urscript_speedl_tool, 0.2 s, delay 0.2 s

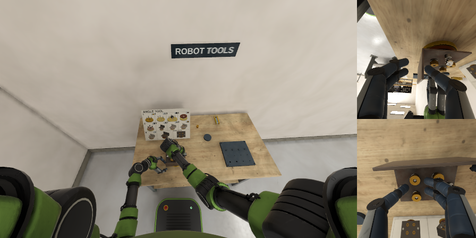R 2 916 344, 0 100 0, -99 0 -10, 30, tips 0 -24 145, 12 23 147, -12 23 147. L -103 910 274, 67 74 4, -5 0 100, 32, tips 0 25 145, 12 -24 147, -12 -24 147. Base. Head 0 52. Camera 1014, 0 78 62, 100 0 0

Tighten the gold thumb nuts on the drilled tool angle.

speedl(in_tool([0.000, -0.002, 0.004, 0.00, 0.00, 0.05]), a=5) # right
rq_move(195) # right
set_thumb([0.000, 0.000, 0.000]) # right
set_index([0.000, 0.000, 0.000]) # right
set_middle([0.000, 0.000, 0.000]) # right
speedl(in_tool([0.000, 0.000, 0.000, 0.00, 0.00, 0.00]), a=5) # left
rq_move(191) # left
set_thumb([0.000, 0.000, 0.000]) # left
set_index([0.000, 0.000, 0.000]) # left
set_middle([0.000, 0.000, 0.000]) # left
set_base([0.000, 0.000, 0.00])
set_head([0.00, 0.00])
